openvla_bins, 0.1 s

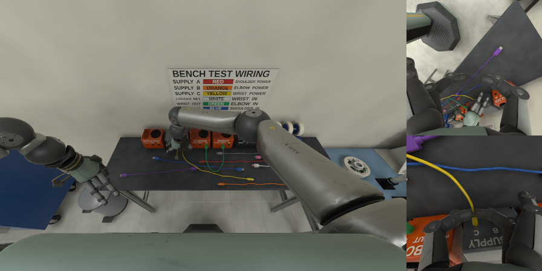R -123 84 793, -6 46 88, -100 -5 -4, 0, tips 0 -11 129, 23 84 142, 0 7 131, -23 91 139. L -392 174 559, 17 57 80, -57 -61 55, 18, tips 0 19 129, 23 -103 129, 0 -17 131, -23 -102 129. Base. Head 0 51. Camera 706, 0 -63 -78

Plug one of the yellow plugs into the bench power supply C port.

128 128 128 128 128 128 29 128 127 128 128 129 128 128 129 129 128 126 129 128 128 128 128 128 128 38 128 128 128 128 128 128 128 128 128 128 128 128 128 128 128 128 128
